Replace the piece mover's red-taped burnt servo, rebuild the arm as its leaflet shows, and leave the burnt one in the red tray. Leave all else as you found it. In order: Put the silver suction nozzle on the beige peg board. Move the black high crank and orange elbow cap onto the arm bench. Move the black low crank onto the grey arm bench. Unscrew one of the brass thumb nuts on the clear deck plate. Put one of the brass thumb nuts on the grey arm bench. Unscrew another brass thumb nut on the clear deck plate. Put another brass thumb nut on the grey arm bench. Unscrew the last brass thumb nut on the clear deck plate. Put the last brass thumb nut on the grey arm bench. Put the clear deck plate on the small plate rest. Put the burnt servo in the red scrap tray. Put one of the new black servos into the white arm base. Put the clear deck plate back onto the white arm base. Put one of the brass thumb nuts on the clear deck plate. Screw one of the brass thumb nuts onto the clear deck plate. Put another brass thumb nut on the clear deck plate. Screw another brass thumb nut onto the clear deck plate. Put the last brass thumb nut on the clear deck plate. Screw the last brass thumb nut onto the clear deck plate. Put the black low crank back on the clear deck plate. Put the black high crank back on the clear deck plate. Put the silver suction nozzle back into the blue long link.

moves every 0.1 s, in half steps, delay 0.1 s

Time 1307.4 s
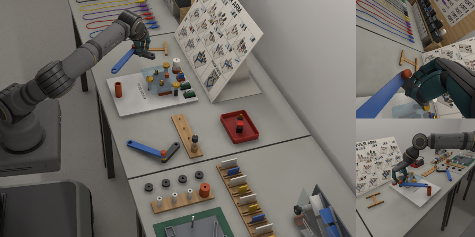C544 R471756593500600500537500593012t512525604i518550605m504550605e417715505

R518506462
R514510474
R508512484
R506514490
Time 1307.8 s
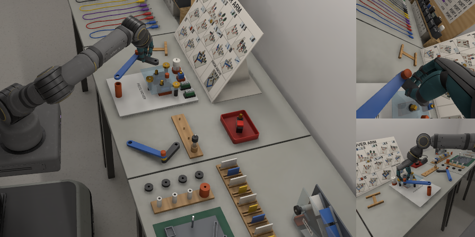C544 R474757586500600500537500593012t512525604i518550605m504550605e416717501

R504514492t504530486
R504514492
R502510494
hold
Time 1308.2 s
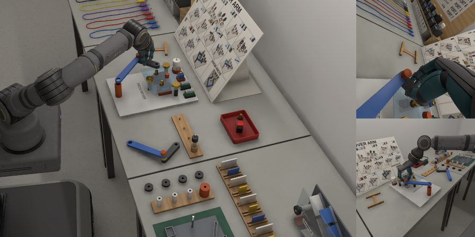C544 R474759585500600500537500593012t512525604i518550605m504550605e416718501

hold
R500500498
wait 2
R500500498500502500500
R500502498500504500500
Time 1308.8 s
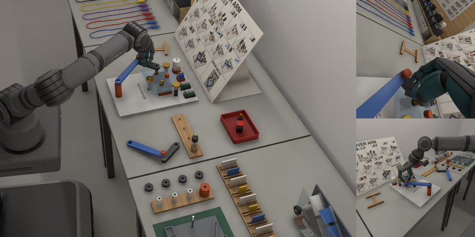C544 R474760585500600500537500593012t512525604i518550605m504550605e416718500

R500504498500506500500
R500506498500506500500
R500506498500506500500
R500506498
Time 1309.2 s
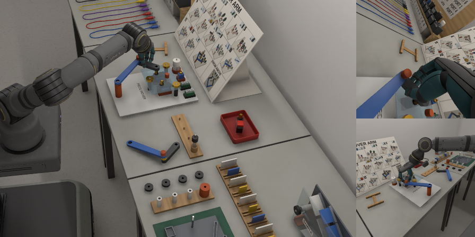C544 R474761585500600500540500592012t512525604i518550605m504550605e416717500

R502506498
R502506500
R502506500
R500506500
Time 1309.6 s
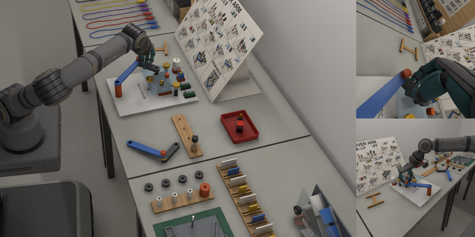C544 R475762584500600500541500591012t513525604i518550605m504550605e415717500

R500506500
R500506498
R500508498
R500508500
